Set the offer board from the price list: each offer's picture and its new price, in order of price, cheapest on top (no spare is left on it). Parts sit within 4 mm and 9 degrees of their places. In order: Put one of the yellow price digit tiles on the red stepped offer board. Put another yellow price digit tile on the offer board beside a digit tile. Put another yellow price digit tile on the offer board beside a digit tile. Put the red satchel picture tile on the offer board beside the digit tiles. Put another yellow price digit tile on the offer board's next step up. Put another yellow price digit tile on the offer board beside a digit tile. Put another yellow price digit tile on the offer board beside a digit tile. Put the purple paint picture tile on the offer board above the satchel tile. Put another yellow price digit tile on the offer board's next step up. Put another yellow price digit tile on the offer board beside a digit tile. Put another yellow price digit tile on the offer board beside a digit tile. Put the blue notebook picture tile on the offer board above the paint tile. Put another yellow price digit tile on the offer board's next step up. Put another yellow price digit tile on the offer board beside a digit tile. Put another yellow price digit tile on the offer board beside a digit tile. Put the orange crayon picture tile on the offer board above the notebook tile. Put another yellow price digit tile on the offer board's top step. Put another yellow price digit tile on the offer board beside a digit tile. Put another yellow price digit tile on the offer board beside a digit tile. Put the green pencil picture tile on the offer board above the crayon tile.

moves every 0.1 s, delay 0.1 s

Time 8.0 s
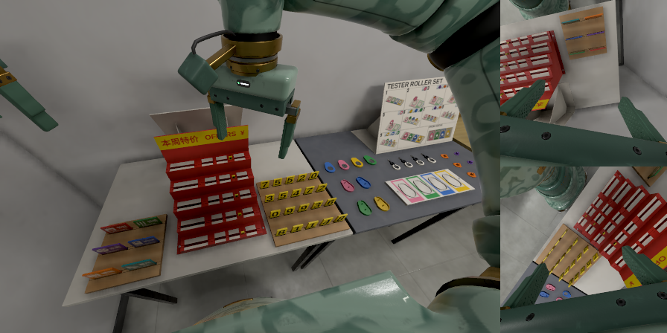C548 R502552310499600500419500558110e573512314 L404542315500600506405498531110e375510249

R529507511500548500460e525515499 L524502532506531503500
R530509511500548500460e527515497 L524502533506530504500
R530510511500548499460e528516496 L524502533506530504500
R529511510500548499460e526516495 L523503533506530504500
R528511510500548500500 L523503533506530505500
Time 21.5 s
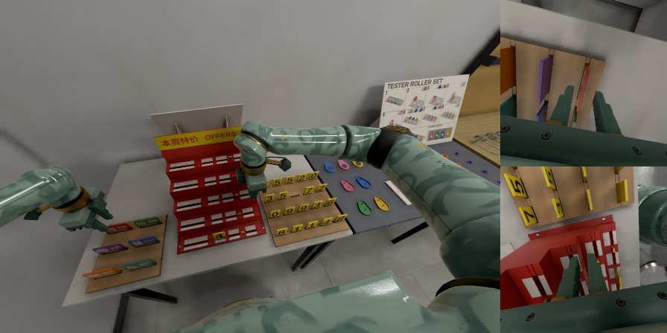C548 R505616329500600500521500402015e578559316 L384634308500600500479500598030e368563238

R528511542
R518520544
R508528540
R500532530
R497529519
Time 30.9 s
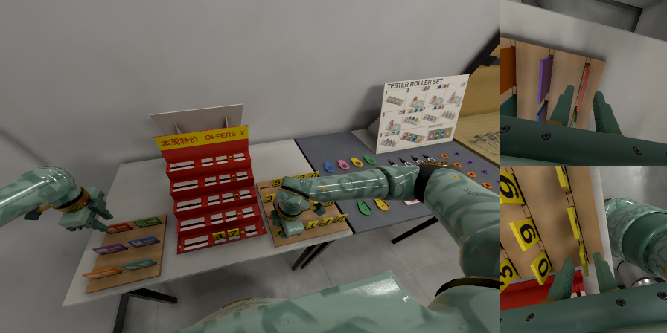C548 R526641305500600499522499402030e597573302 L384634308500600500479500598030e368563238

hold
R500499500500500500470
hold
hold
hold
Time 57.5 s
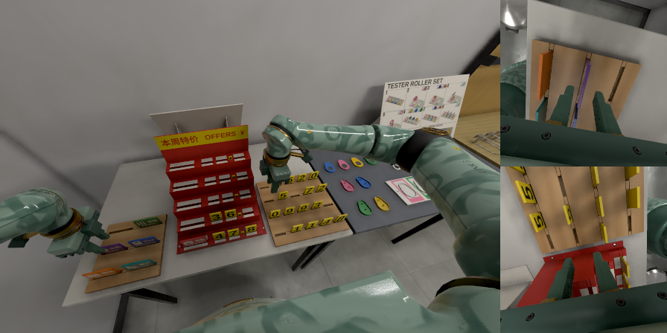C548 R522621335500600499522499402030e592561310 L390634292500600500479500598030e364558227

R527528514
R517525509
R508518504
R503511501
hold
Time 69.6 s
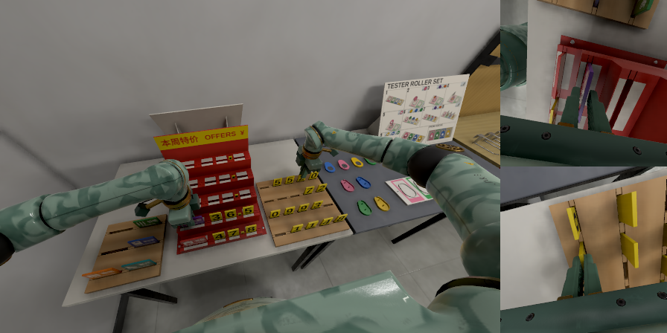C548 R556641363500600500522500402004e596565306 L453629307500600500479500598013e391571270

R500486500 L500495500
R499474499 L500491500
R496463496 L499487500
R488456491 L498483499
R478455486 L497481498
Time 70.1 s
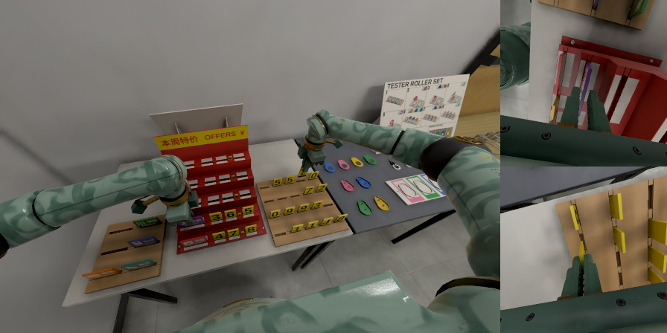C548 R554626362500600501522501402004e600558306 L453624307499600500479499598013e389567271

R468459481 L492481497
R461465478 L485482496
R455471476 L478485494
R453475476 L474489492499500500517
R452478476 L471494491e481498478
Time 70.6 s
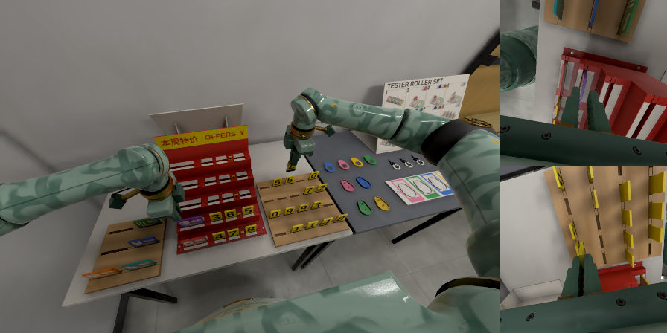C548 R533608351500600501521501402004e594552311 L444615305500600500479500598029e382560266

R451480477 L469499492500500500500e481501474
R451482477 L468506491
R450483477 L469509491
R449487477 L470512491
R449490478 L472515492
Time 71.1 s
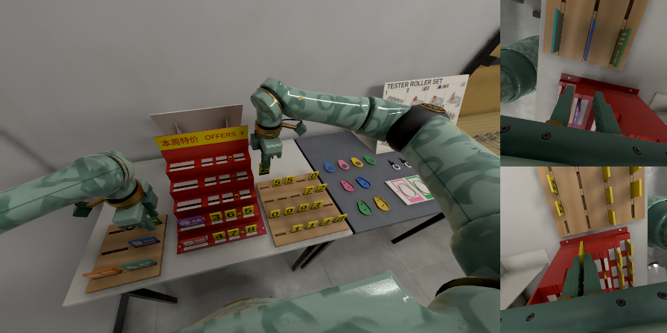C548 R509600340501600500521500402004e580550317 L429618301500600500479500598030e374561255

R448494478 L474518492
R447499478 L476520493
R448507478 L480521494
R451515479 L485520495
R460522483 L490517497
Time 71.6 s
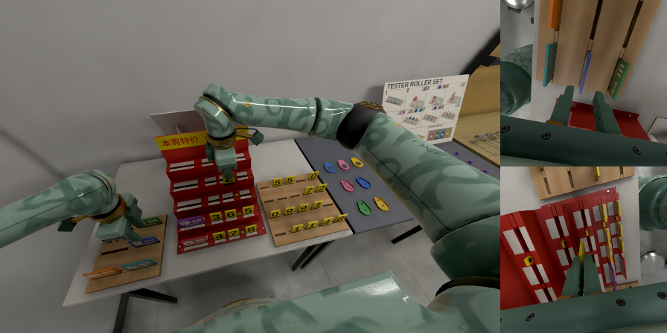C548 R478601327501600500521500402004e550551320 L415630297500600500479500598030e369564242

R470527487 L495514499
R482524492 L498510499
R492517497 L500506499
R499509499
R501503499
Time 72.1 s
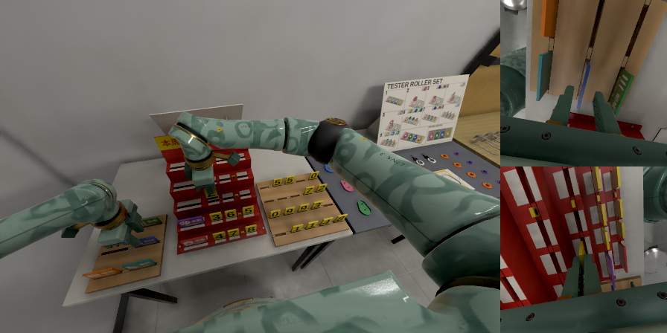C548 R469611323500600500522500402004e541558317 L414635297500600500479500598030e369566241

hold
hold
L500500500
hold
R501500500
hold
R501500500
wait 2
R500503499
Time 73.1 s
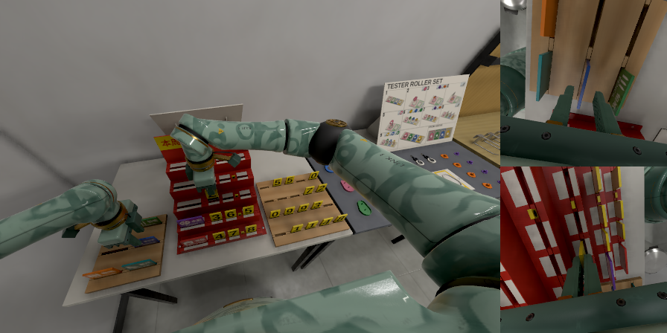C548 R469611324500600500522500402004e541558317 L414635297500600500479500598030e369566241

R500506498
R500509499
R500510499
R500509500
R501506500
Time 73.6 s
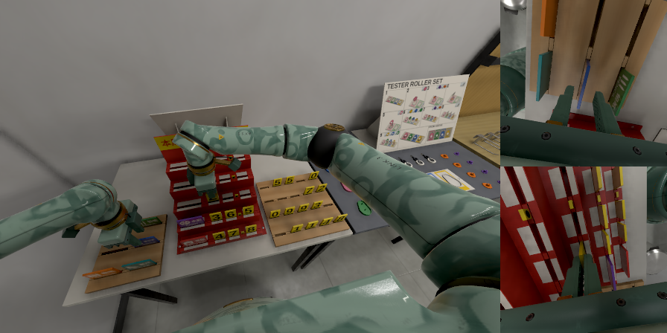C548 R469616323500600500522500402004e541561317 L414635297500600500479500598030e369566241

R501503500
hold
hold
R500500499500501500514
R500500499500501500509
hold
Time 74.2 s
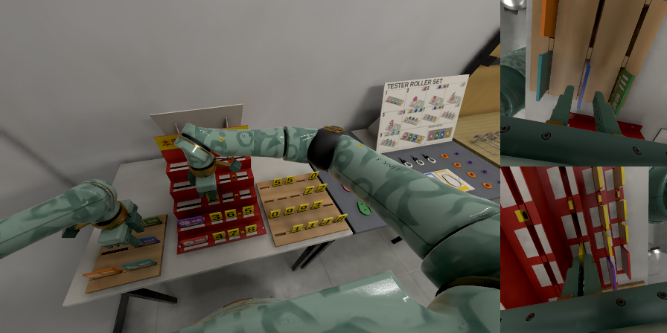C548 R469617323500600500521500402015e541561316 L414635297500600500479500598030e369566241

R500500500
R500497500
R500491500
R502483500
R504476500
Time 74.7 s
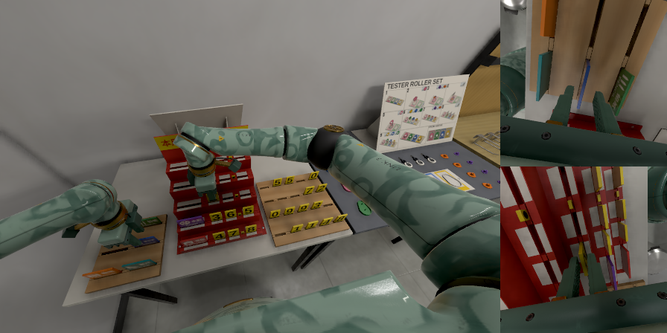C548 R469614323500600500521500402013e542559317 L414635297500600500479500598030e369566241

R513473500
R527474501
R541480503
R550489504
R554497504
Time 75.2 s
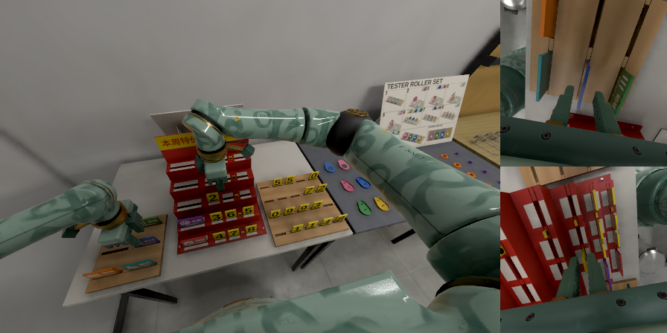C548 R480603324500600501521501402013e552553320 L414635297500600500479500598030e370566241

R556503503
R556508503500499499517
R554511503
R554514503499500499500
R554515503
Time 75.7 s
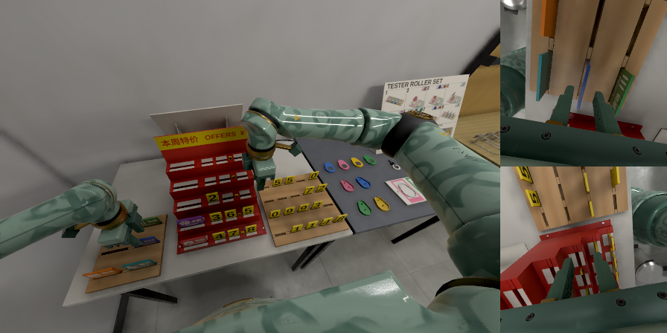C548 R508605326500600501522501402030e581554317 L414635297500600500479500598030e369566241

R553516504
R552516504
R552518503
R551520503
R549522503500500500500
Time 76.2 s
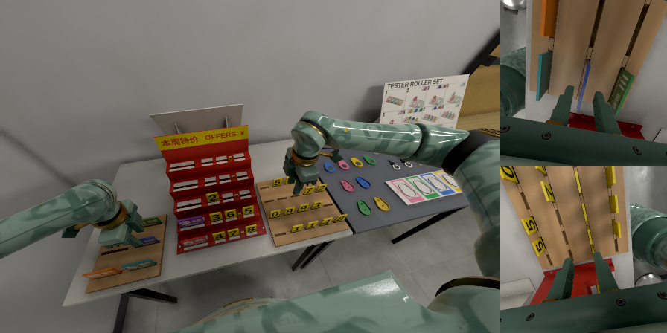C548 R540615328500600500521500402030e609555300 L414635297500600500479500598030e369566241

R547525503
R542527503
R533528502500500500500
R523526501
R512519501
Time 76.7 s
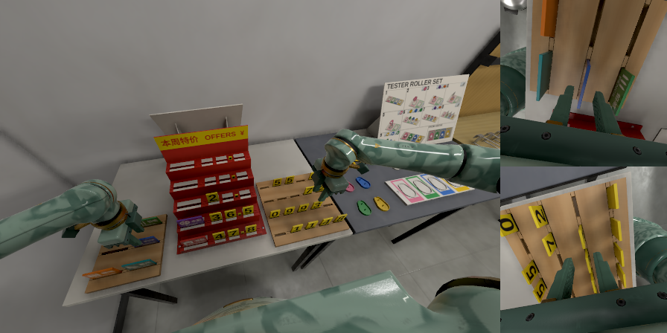C548 R562629330500600500521500402030e619557288 L414635297500600500479500598030e369566241

R504511500
hold
hold
hold
R500500500
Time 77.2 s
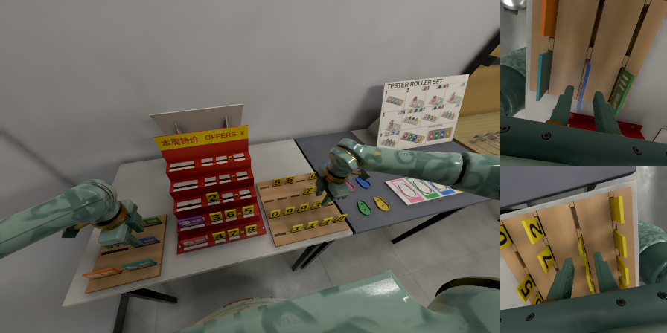C548 R564634330500600500521500402030e619558288 L414635297500600500479500598030e369566241

R500501500
R499508501
R499514502499500500500
R499516502
R500514500
R500509499
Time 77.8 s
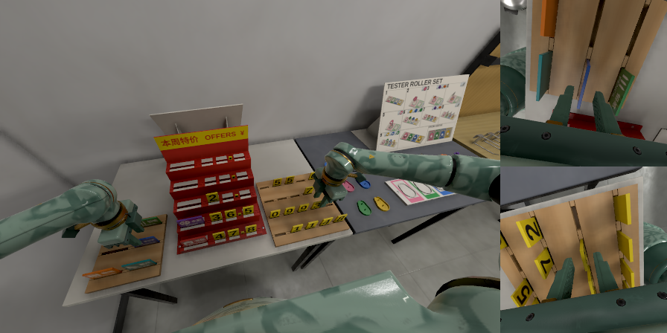C548 R564639331500600499521499402030e618560289 L414635297500600500479500598030e369566241

R500505499
hold
hold
R501499500500500500470
hold
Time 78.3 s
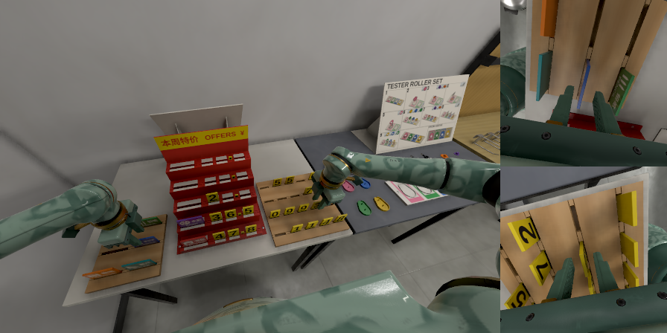C548 R563642331500600499521499402027e617561289 L414635297500600500479500598030e369566241

hold
R500500500
R500499500
R500494500
R499486500
R498475499
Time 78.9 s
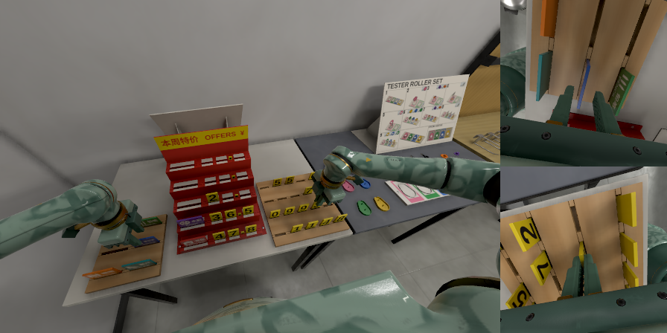C548 R564641331500600499521499402004e618561289 L414635297500600500479500598030e369566241

R496465499
R488459500500500499500
R477457500
R464462499e484491522
R455469498
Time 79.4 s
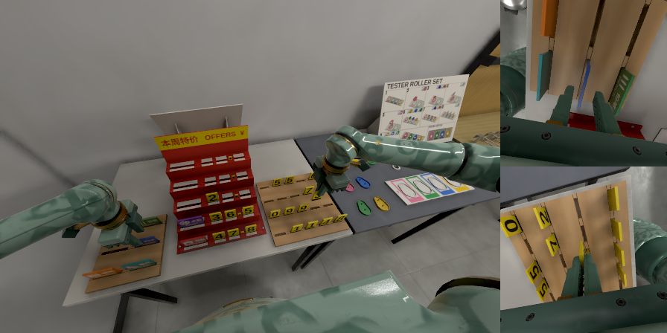C548 R556620331501600500521500402004e615554294 L414635297500600500479500598030e369566241

R451474498
R449477497
R448480497
R448482496
R447483496501500501500
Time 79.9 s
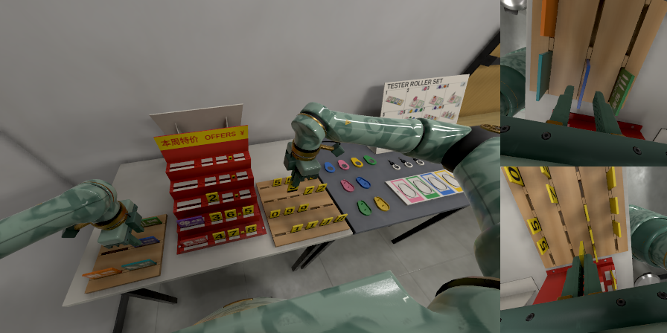C548 R529607329501600499521499402004e596553310 L414634297500600500479500598030e369566241

R447485496
R446488495
R446492495
R446499495
R446505495
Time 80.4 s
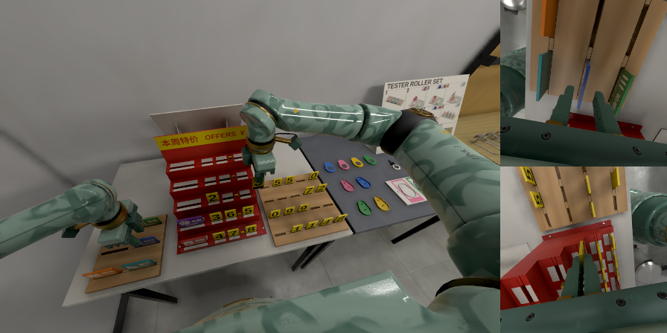C548 R503601327501600500521499402004e574552318 L414635297500600500479500598030e369566241

R454515496
R465522498
R480521499
R493516500
R499509500
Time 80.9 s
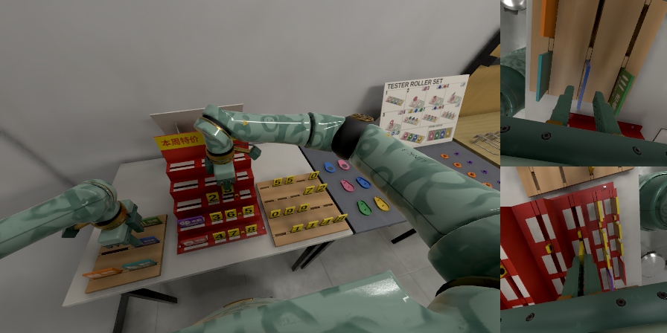C548 R481609326501600500521500402004e553558319 L414635297500600500479500598030e370566241

hold
hold
R500504500
R500508500
R500510499
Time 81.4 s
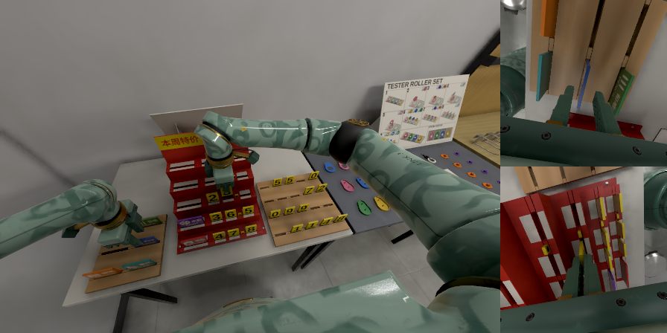C548 R480613326500600500521500402004e553559319 L414635297500600500479500598030e369566241

R500510499
R500509500
R500507500
R500504499
hold
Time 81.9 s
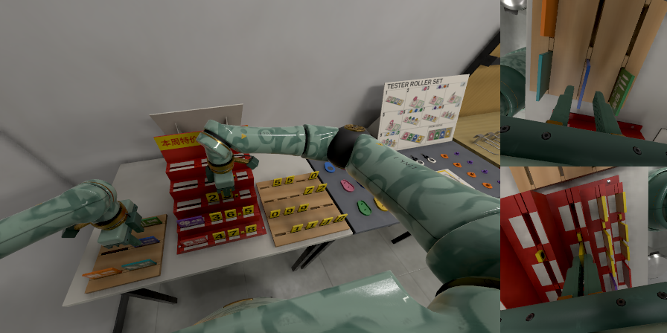C548 R480617326500600500521500402004e552562318 L414634297500600500479500598030e369566241

hold
R500501500500500500515
R500501500500500500509
hold
R501500499
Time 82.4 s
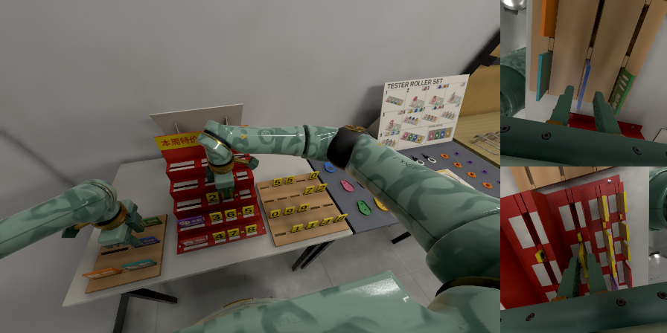C548 R480617326500600500521500402013e553562318 L414635297500600500479500598030e369566241

R501497499
R501491499
R501483500
R504476500
R514473499
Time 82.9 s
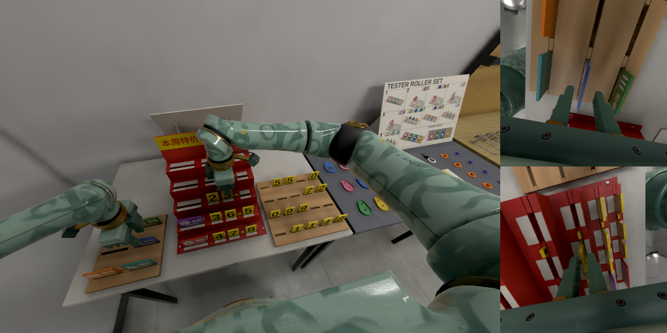C548 R481612326500600500521500402013e553560319 L414635297500600500479500598030e369566241

R527475499
R540485499
R549496498
R553508497499500500517
R552517498
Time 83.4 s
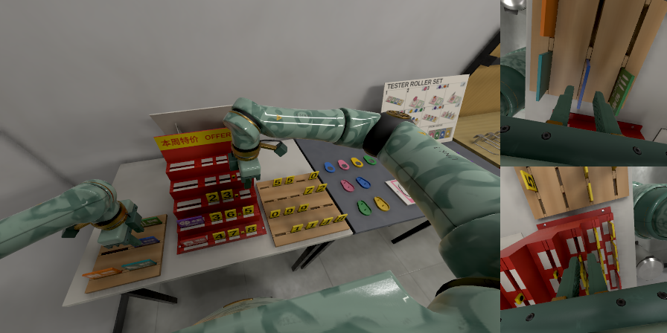C548 R499604325499600501521501402015e569554319 L414635297500600500479500598030e369566241

R550523498
R548527498
R545529498
R543533498
R537534498
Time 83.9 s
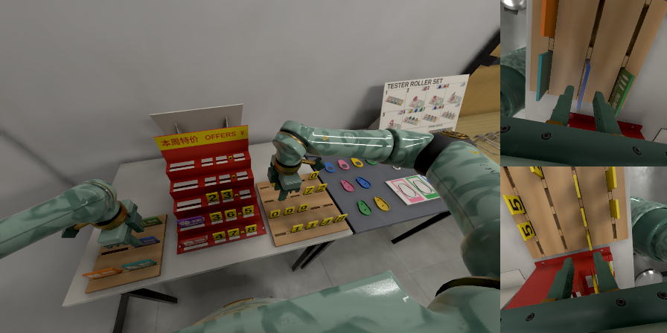C548 R525618325499600500521500402030e594559309 L414634297500600500479500598030e369566241

R528534499
R518529499
R509521499
R503512499
hold
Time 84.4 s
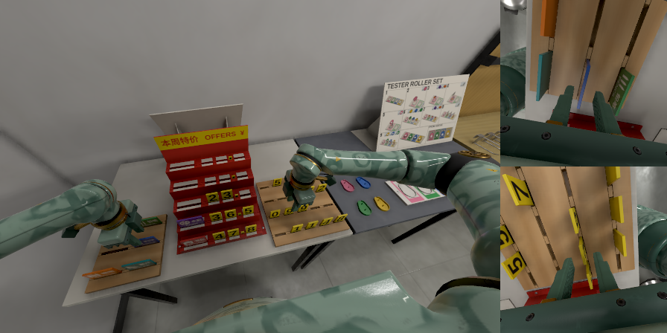C548 R537634324500600500521500402030e604566301 L414634297500600500479500598030e369566241

hold
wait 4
R499500500
hold
hold
hold
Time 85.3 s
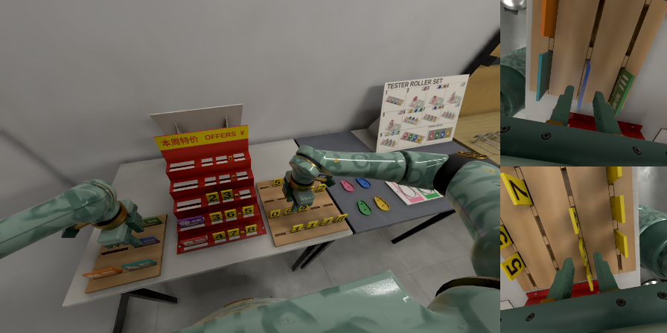C548 R536634324500600500521500402030e604566301 L414635297500600500479500598030e369566241

R500507500499499500500
R499514501
R499516501
R500513500
R500509499
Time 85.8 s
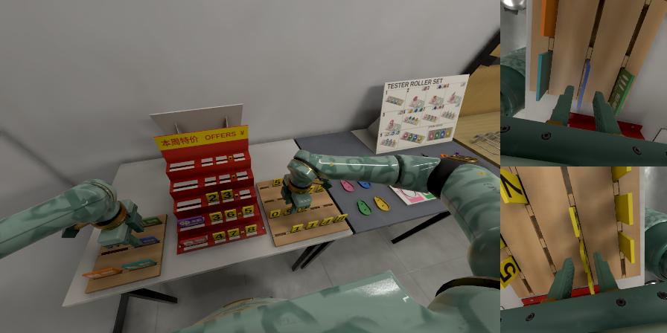C548 R536640324500600499522499402030e602569301 L414635297500600500479500598030e369566241

R500504500
R500501500
hold
R500500499500500500470
hold
hold
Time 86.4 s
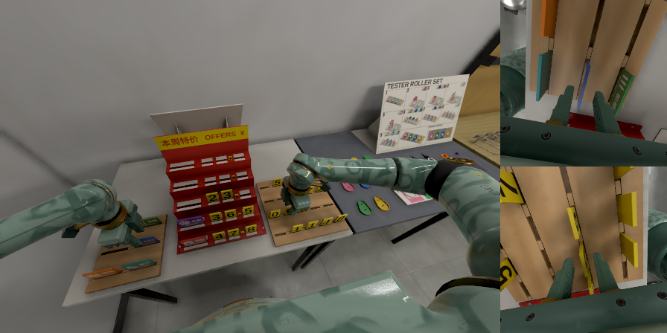C548 R536641324500600499522499402025e602569301 L414635297500600500479500598030e369566241

hold
R500499500
R500494500
R500487500
R499477500
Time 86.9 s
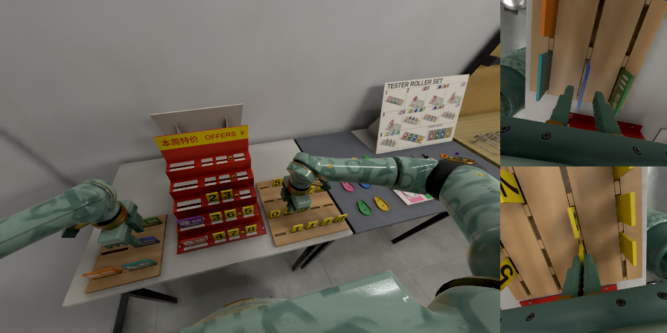C548 R536639324500600499522499402004e603568301 L414635297500600500479500598030e369566241

R497468500
R490460501500500499500
R481455503e487479517
R472455504
R466460504500500500500
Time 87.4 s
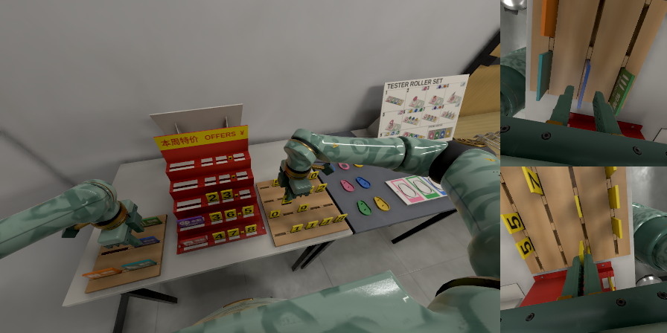C548 R530620326500600500522500402004e601561305 L414634297500600500479500598030e369566241

R461465504
R458470504
R454478504501500500500
R452489504
R458503504
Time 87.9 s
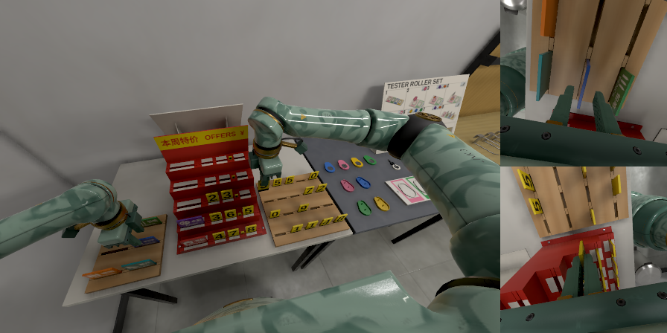C548 R507604328501600500522500402004e581554316 L414635297500600500479500598030e369566241

R468514503
R482517501
R492514500
R498508500
hold
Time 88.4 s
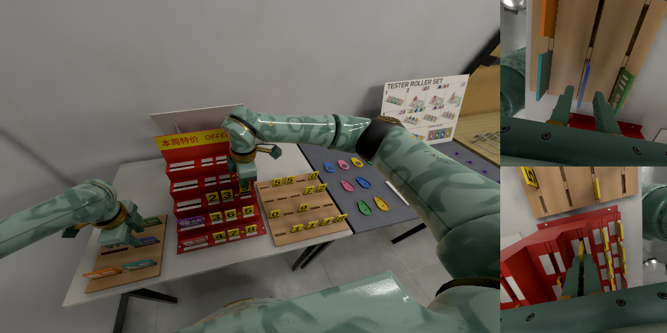C548 R495610329501600500522500402004e567557319 L414634297500600500479500598030e369566241

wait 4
R501500500
hold
hold
hold
R500503499500501500500 L501507499
R500508499500501501500 L501515499
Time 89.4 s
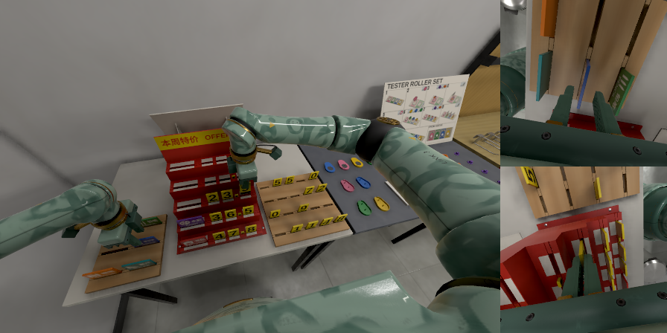C548 R495611329500600500521500402004e567558319 L414636297500600500479500598030e370567241

R500510500 L501517499
R501510500 L500514500
R500509499 L500509500
R500507499 L500504500
L500502499
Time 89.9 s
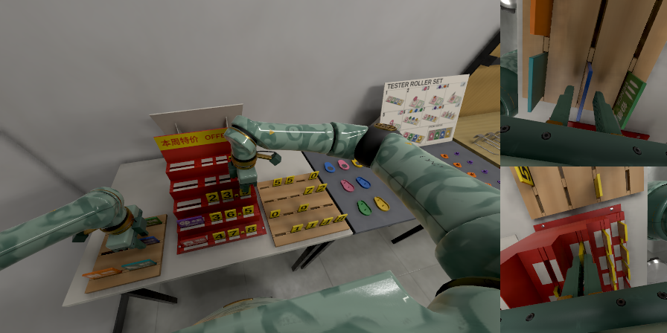C548 R495616329500600500521500402004e567561318 L414642297500600500479500598030e371569241

R501501500
L501500500500500499500
L501499500
hold
hold
hold
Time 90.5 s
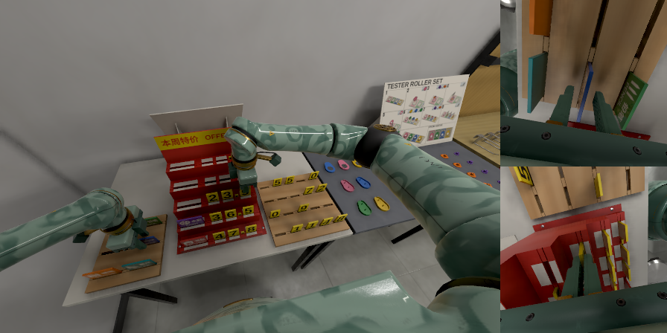C548 R495617329500600500521500402004e567561318 L414642297501600500479500598030e371570241

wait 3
R500501500500500500514 L501499500500500500470
R500501500500500500509
hold
L500500500
R500496499 L500498500
R500491499 L500494499
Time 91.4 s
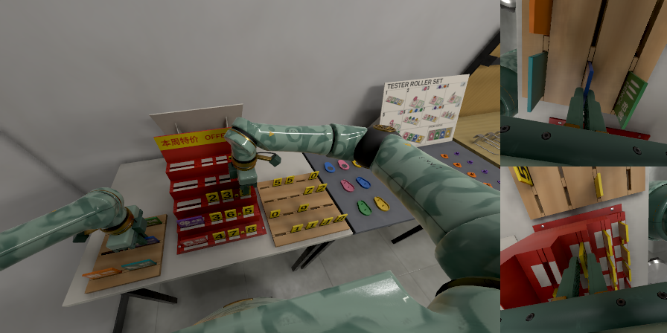C548 R495617329500600500521500402013e567561318 L414642297501600500479500598004e371569241

R501485500 L501486500
R503478499 L502477501
R510475495 L505470503
R521476489 L511464507
R532484484500500499517 L518461511
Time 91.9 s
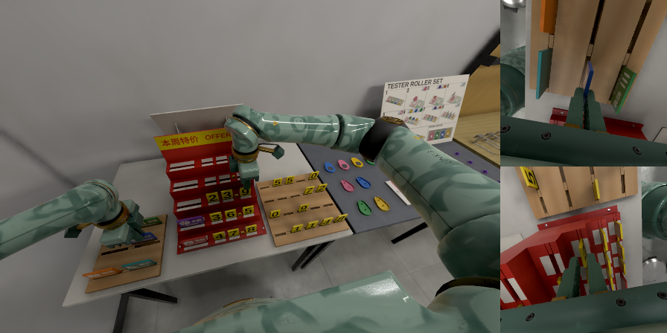C548 R498607328499600500521501402013e572555318 L416631298501600500479500598004e370565243

R541495481 L523460513
R543506480499500500500 L527463515
R543516479 L529466517
R542523479 L531470519
R540528480 L534474520
